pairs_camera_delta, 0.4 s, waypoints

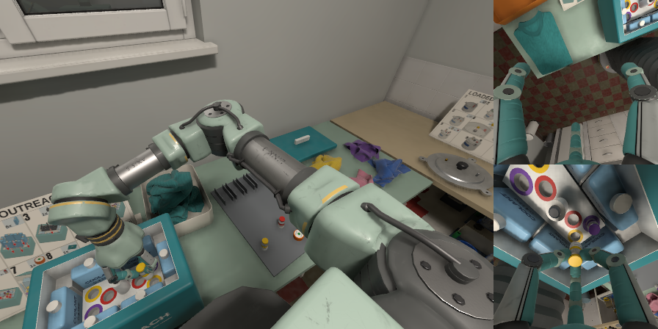R -251 247 506, 11 76 64, 67 -53 52, 15, tips 0 -17 145, 13 8 145, -13 7 145. L -603 186 75, 0 75 66, 79 -41 46, 142, tips 0 82 147, 71 -41 147, -71 -41 147. Base. Head -38 41. Camera 733, 0 -75 -66

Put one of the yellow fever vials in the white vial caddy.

R: position x=-1 y=+15 z=+12 rotation rx=+0.0 ry=+0.1 rz=-0.1 grip=-15 thumb thumb_x=+0 thumb_y=+10 thumb_z=-5 index index_x=-12 index_y=-9 index_z=-7 middle middle_x=+12 middle_y=-7 middle_z=-6 | L: position x=-1 y=+1 z=+0 | base forward=+0 left=+0 turn_left=+0.0 | head pan=+0.2 tilt=+0.0
